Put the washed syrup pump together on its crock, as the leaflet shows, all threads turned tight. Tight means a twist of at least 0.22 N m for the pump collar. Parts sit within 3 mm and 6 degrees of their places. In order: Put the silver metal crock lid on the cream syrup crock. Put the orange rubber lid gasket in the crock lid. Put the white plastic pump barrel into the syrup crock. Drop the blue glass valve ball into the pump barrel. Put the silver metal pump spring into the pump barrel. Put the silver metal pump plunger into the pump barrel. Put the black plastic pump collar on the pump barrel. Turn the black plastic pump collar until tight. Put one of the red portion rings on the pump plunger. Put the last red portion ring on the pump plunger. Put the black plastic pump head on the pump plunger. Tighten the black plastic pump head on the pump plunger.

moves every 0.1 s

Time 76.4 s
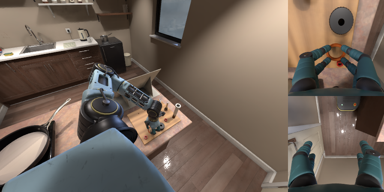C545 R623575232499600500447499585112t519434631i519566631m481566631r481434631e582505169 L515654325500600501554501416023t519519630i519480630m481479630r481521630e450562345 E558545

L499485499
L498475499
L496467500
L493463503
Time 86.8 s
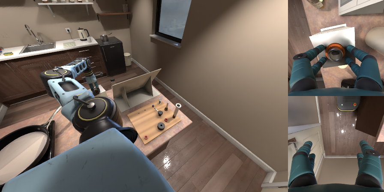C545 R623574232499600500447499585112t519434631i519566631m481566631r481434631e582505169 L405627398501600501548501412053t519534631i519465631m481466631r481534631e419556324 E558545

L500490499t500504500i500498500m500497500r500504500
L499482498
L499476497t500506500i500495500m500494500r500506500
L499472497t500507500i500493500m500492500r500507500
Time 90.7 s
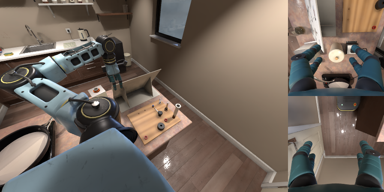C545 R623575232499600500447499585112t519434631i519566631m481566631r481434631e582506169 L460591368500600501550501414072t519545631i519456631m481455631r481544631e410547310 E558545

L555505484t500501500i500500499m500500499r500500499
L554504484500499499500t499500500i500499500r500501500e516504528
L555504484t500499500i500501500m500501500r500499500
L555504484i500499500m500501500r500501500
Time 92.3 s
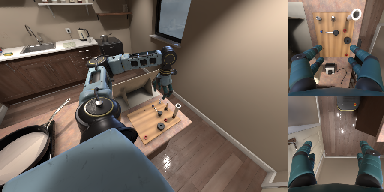C545 R623575232499600500447499585112t519434631i519566631m481566631r481434631e582505169 L529599356501600500552500415066t519541631i519459631m481459631r481541631e454555347 E558545

L556509493i500502500m500502500r500498500
L555510493i500501500m500500501r500499500
L553512493t500499500i500502500m500501500r500498500
L547516494i500500499r500500499e547506500
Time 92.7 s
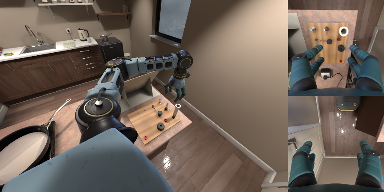C545 R623575232499600500447499585112t519434631i519566631m481566631r481434631e581505169 L549604354501600501553500415064t519541631i519460631m481460631r481540631e471558349 E558545

L539521494i500499500r500501500
L528526496501499499500i500499500r500501500
L518528498
L509527499m500499500
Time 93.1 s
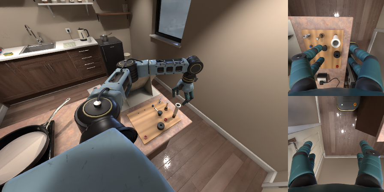C545 R623574232499600501447499585112t519434631i519566631m481566631r481434631e581505169 L559610352501600501553500415064t519540631i519460631m481461631r481540631e481559348 E558545

L503522500
L500514500
hold
hold
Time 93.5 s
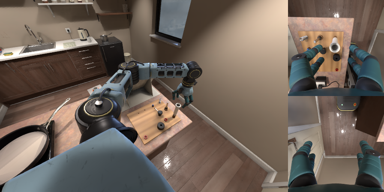C545 R623574232499600500447499585112t519434631i519566631m481566631r481434631e581505168 L561615352501600501554500416064t519540631i519460631m481460631r481540631e482561348 E558545

hold
L499500499
hold
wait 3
L498500500
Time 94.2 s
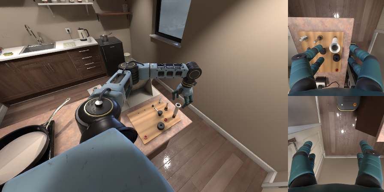C545 R623574232499600500447499585112t519434631i519566631m481566631r481434631e581505169 L561616352501600501553500416064t519540631i519460631m481460631r481540631e482561348 E558545

hold
hold
L499499499
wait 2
L499502499t500498500i500504500m500504500r500496500
L499506500t500494499i500510499m500509499r500490499
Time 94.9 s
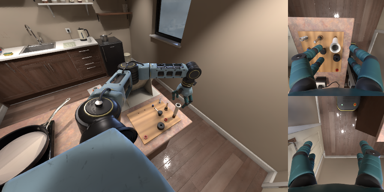C545 R623574232499600500447499585112t519434631i519566631m481566631r481434631e581505169 L560616352501600501554500416064t519540631i519460631m481460631r481540631e482561348 E558545

L499511501t500495500i500505500m500505500r500495500
L499514501500501501500i500504500m500504500r500496500
L499517501t500493499i500509499m500510499r500491499
L498518501t500495500i500505500m500505500r500495500
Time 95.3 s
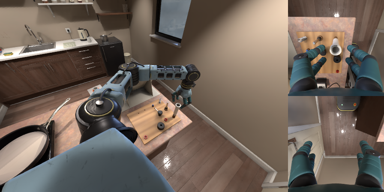C545 R623574232499600500447499585112t519434631i519566631m481566631r481434631e581505169 L560620353501600501553501415050t519534631i519467631m481467631r481533631e482563348 E558545

L498517500t500495500i500505500m500505500r500495500
L498515500i500502500m500503500r500498500
L499512499t500495499i500508499m500509498r500492499
L499509499t500498500i500502500m500503500r500498500
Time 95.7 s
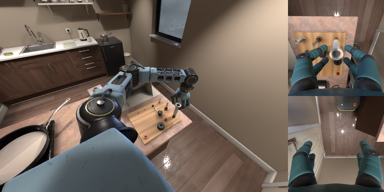C545 R623574232499600500447499585112t519434631i519566631m481566631r481434631e581505169 L560625353500600501553501415039t519528631i519473630m481474631r481527630e482564348 E558545

L499505499t500494499i500508499m500508499r500492499
Lt500500501i500498501m500497501r500502501
hold
hold
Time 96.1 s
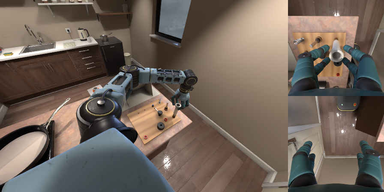C545 R623574232499600500447499585112t519434631i519566631m481566631r481434631e581505169 L560627353500600501553501415034t519526631i519475631m481476631r481524631e482565347 E558545

L499500498t500499500i500500501m500501500r500500501
L500500497t500496499i500507499m500507499r500494499
Lt500497500i500503500m500502500r500497500
Lt500496499i500506498m500505499r500494498
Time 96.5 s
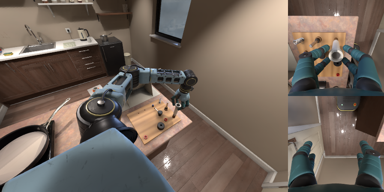C545 R623574232499600500447499585112t519434631i519566631m481566631r481434631e581505169 L560627353500600501553501415029t519524631i519478631m481478630r481523631e482565347 E558545

Lt500499500i500499500m500498500r500501500
hold
L499499499t500501501m500498501r500502501
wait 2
Lt500495500i500504500m500505500r500495500
Lt500494500
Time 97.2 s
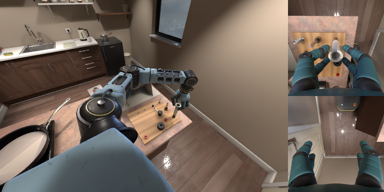C545 R623574232499600500447499585112t519434631i519566631m481566631r481434631e581505169 L560627353500600501553501415030t519523631i519477631m481477631r481523631e482565347 E558545

Lt500494500m500505500r500495500
Lt500494500i500504500m500505500r500495500
Lt500494499i500504500m500505500r500495500
Lt500494500m500505500r500495500
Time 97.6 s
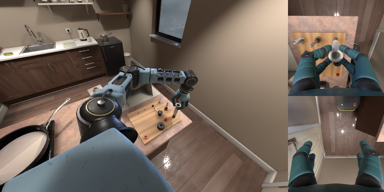C545 R623574232499600500447499585112t519434631i519566631m481566631r481434631e581505169 L560627353500600501553501415016t519515631i519483631m481483631r481516631e482565347 E558545

Lt500499500i500504500m500499500r500495500
Lt500498499i500503499m500504498r500497499
Lt500494497i500509497m500511496r500492497
Lt500490495i500514494m500517493r500487494
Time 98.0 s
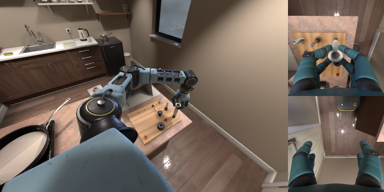C545 R623574232499600500447499585112t519434631i519566631m481566631r481434631e581505169 L560627353500600501553501415013t519513631i519484631m481484631r481514631e482565347 E558545

hold
Lm500514494r500487494
Lt499492497
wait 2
L499497499
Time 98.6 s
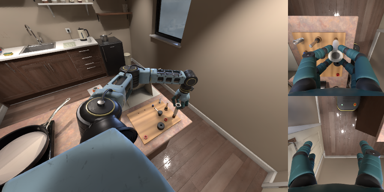C545 R623574232499600500447499585112t519434631i519566631m481566631r481434631e581505169 L560627353500600501553501415011t519512630i519485630m481485630r481513630e482565347 E558545

L499494499
L499489499
L499485499
L499481499
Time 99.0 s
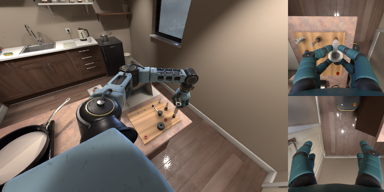C545 R623574232499600500447499585112t519434631i519566631m481566631r481434631e581505169 L560624353500600501553501415011t519512630i519485630m481485630r481513630e482564348 E558545

L500477499
L500476499
L499476499
L496472499
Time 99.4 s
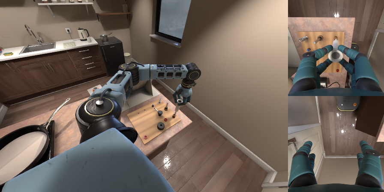C545 R623574232499600500447499585112t519434631i519566631m481566631r481434631e581505169 L560617353501600501553501415011t519512630i519485630m481485630r481513630e482562348 E558545

L491468498
L484467498
L476470498
L469473498
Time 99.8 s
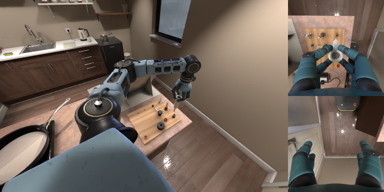C545 R623574232499600500447499585112t519434631i519566631m481566631r481434631e581505169 L555607353501600501553501415011t519512630i519485630m481485630r481513630e478559349 E558545

L464476497e469488502
L460478496
L458479496
L458479495499501500500
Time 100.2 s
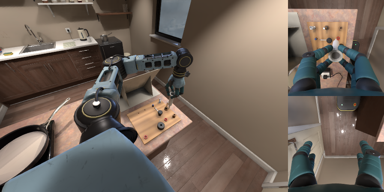C545 R623573232499600500447499585112t519434631i519566631m481566631r481434631e581505169 L543599352501600502553501415011t519512630i519485630m481485630r481513630e467555349 E558545

L458479495
L458479495
L458478496500501501500
L458478496
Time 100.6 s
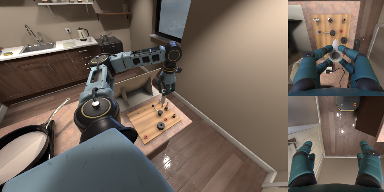C545 R623573232499600500447499585112t519434631i519566631m481566631r481434631e581505169 L530592351502600502552500414011t519512630i519485630m481486630r481513630e455553347 E558545

L458479498
L458480498
L458483499
L457486500
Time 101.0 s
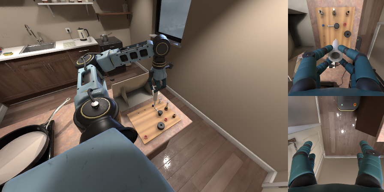C545 R623573232499600500447499585112t519434631i519566631m481566631r481434631e581505169 L517587351501600502551501414011t519512630i519485630m481486630r481513630e443551343 E558545

L456490500
L455493501
L454495502
L453496503499501501500
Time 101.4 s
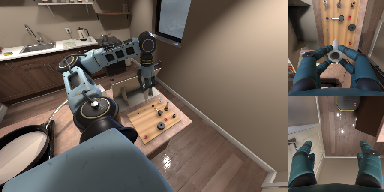C545 R623573232499600500447499585112t519434631i519566631m481566631r481434631e581505169 L505585352501600502552501414011t519512630i519485630m481486630r481513630e431550336 E558545

L453496503
L453497503
L453497502
L453496502500500500500e471491463
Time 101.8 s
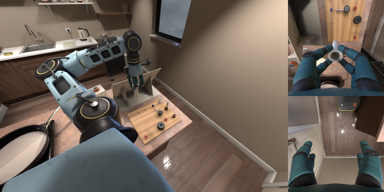C545 R623573232499600500447499585112t519434631i519566631m481566631r481434631e582505169 L490584354501600501551500414011t519512630i519485630m481486630r481513630e420549326 E558545

L454495503e474484461
L454496503e477477459
L455496503
L455496503501501501500
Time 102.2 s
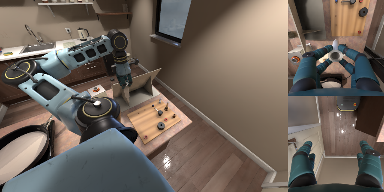C545 R623574232499600500447499585112t519434631i519566631m481566631r481434631e582505169 L474583356502600501551500414011t519512630i519485630m481486630r481513630e412544313 E558545

L454496503
L454497503
L454497503
L455497504
